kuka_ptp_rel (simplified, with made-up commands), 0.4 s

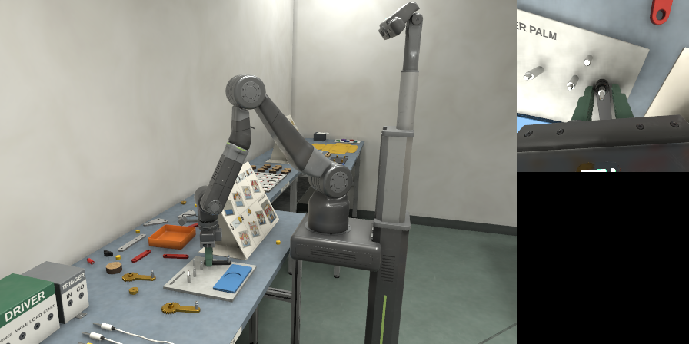R joints -40 53 101 0 26 19, 426 224 25, 0 0 -100, 36 -93 0, 26. Torso joints 534. Base. Camera -126 1334 644, 31 -92 -24, -95 -32 0

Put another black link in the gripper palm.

PTP_REL {A1 0.34, A2 -4.36, A3 -2.37, A4 -0.03, A5 6.84, A6 1.95}
GRIP(42.3)
